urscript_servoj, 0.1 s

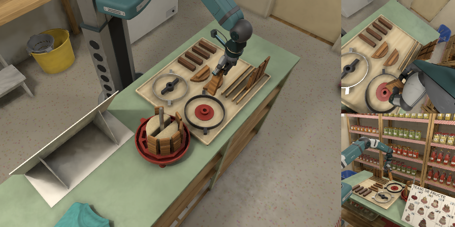R joints 21 57 61 67 -85, 605 -249 186, -33 -51 -79, 31 73 -61, 8, tips 18 30 106, 18 61 108, 6 45 63. Torso joints 697. Base. Camera 720 -993 992, -22 52 -83, 92 39 0
servoj([0.3745, 0.9997, 1.0629, 1.1644, -1.4841])
rq_move(234)
set_thumb([0.018, 0.030, 0.106])
set_index([0.018, 0.061, 0.108])
set_middle([0.006, 0.045, 0.063])
set_torso([0.697])
set_base([0.000, 0.000, 0.0000])

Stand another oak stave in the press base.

servoj([0.4206, 0.9927, 1.0747, 1.1607, -1.2146])
rq_move(255)
set_thumb([0.017, 0.034, 0.104])
set_index([0.019, 0.057, 0.106])
set_base([0.000, 0.000, 0.0001])
